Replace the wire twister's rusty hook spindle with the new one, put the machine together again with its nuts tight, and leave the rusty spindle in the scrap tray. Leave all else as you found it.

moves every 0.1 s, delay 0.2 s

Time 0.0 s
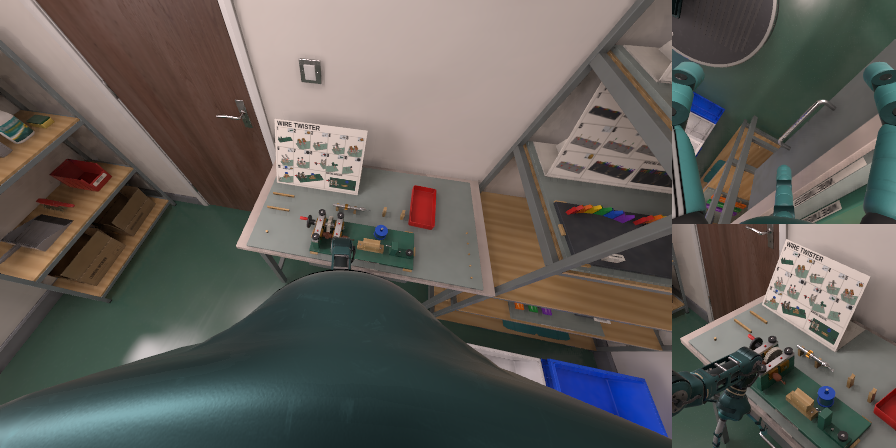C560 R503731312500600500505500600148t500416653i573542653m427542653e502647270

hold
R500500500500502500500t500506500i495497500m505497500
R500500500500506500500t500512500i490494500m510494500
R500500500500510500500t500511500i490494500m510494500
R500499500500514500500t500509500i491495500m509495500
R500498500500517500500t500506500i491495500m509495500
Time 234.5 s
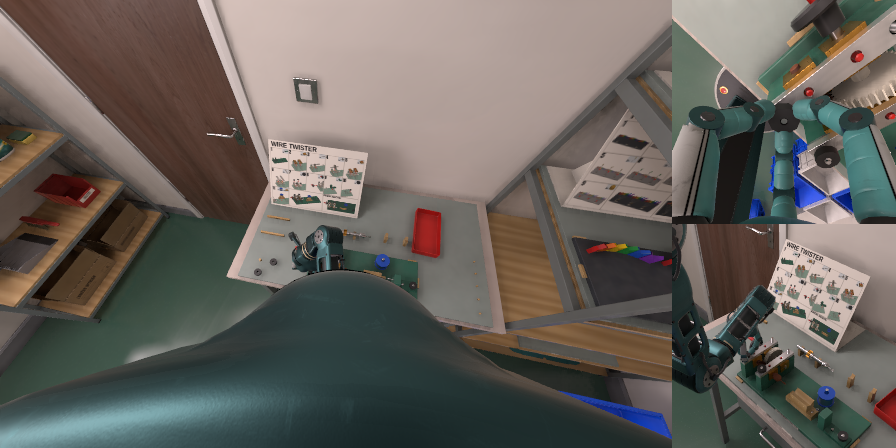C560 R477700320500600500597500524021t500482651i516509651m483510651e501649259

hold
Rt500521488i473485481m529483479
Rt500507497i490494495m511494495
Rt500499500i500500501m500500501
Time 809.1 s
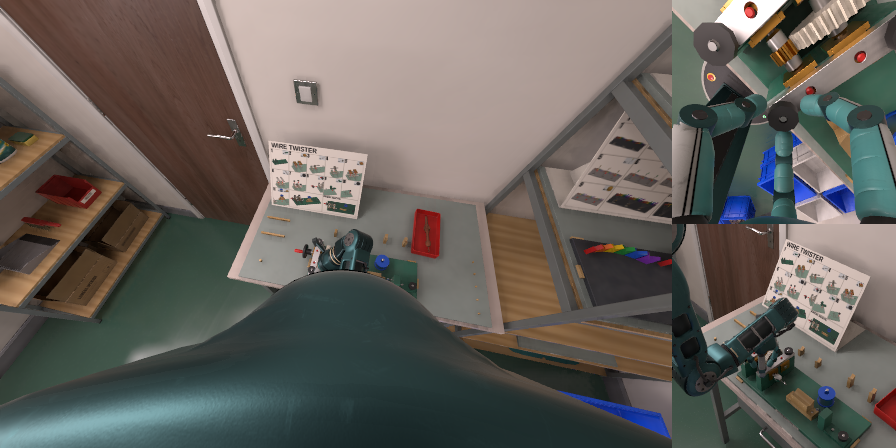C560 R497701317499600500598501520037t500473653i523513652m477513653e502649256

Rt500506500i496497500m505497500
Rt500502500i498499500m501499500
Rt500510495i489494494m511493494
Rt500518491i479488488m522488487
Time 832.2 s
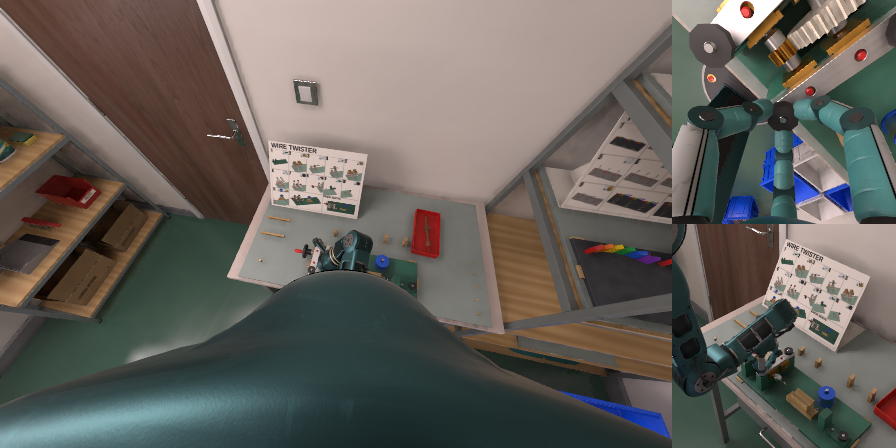C560 R497702316500600500599500513021t500480651i516509651m484509651e502649254

R500498500501541499500t500531480i464479469m536479469
R500499501500541499500t500532479i463478467m537478467
R500498501501541500500t500533479
R500498501501542500500
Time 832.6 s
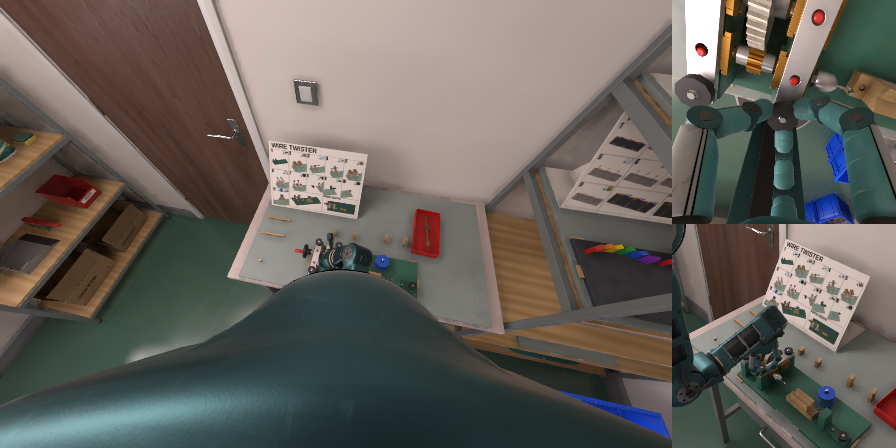C560 R497702316500600499590500456021t500480651i516509651m484509651e500649244

R501498501501542500500
R501498501501541500500t500531480i464479469m536479469
R501498501501530499500t500516492i481489488m520488488
R501498502501514499500t500499500i500500501m501500500
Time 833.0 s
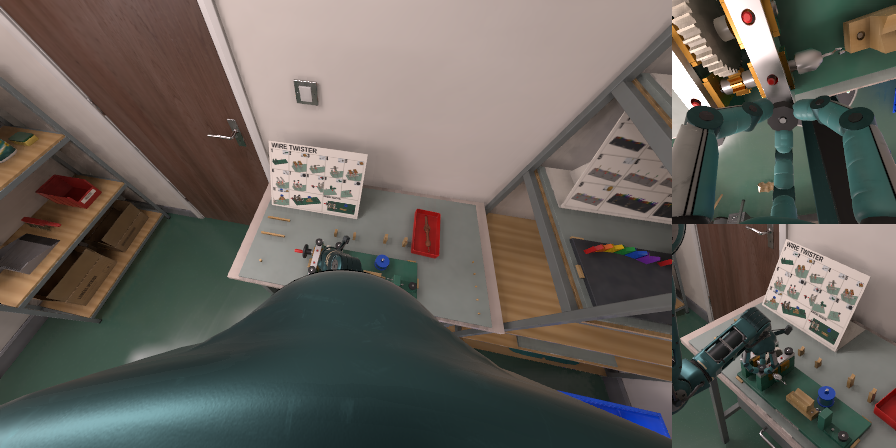C560 R497702316500600499547500412021t500480651i516509651m484509651e501648235

Ri501500500m499500500
R501499501500500500500t500499500i501501500m499500500
Rt500499500i501501499m500500499
Rt500497500i502501499m500500499
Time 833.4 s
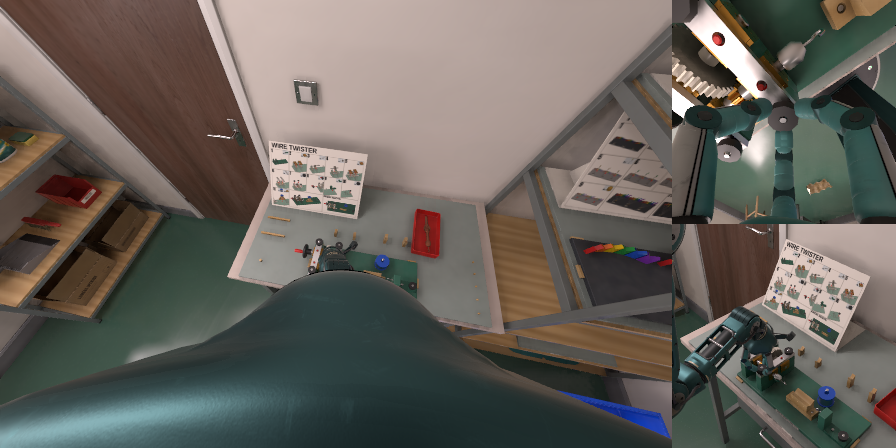C560 R497702317500600501521500402025t500478651i518510652m482511652e502648233

hold
R500500500t500499500m501500499
hold
Rm501499498
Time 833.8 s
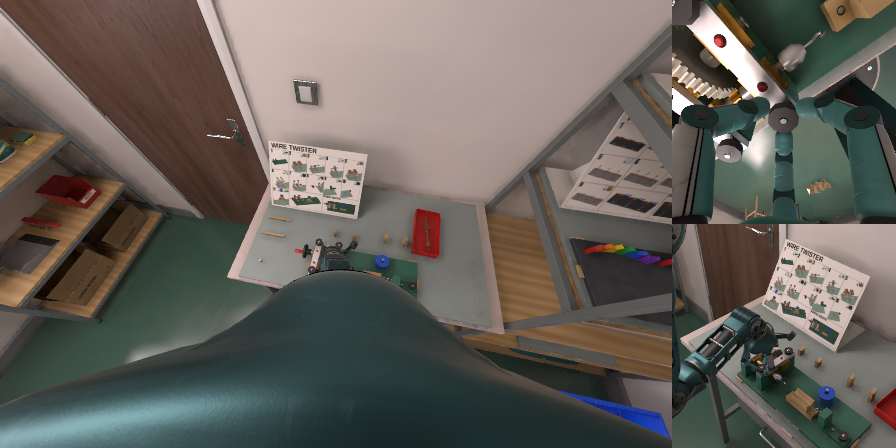C560 R497701317500600500521500402030t500476651i520511651m480512652e502648233

R500500500499488500500
R500500499499469500500t500501500
R500500499500457500500m501499500
R500500500500452501500t500499500i501501501m499501501
R500500501500451501500
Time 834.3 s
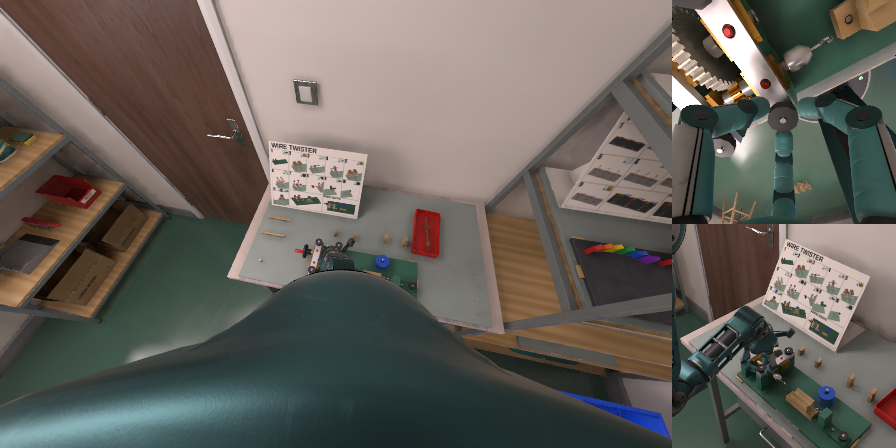C560 R497701317500600499541499409029t500476651i520511651m481511650e501648235

R501500501500451500500m498501501
R501500501500451500500t500499500i502501500m498501501
R500500501500451500500t500498501i502501501m498501502
R500500500499460500500m498501501
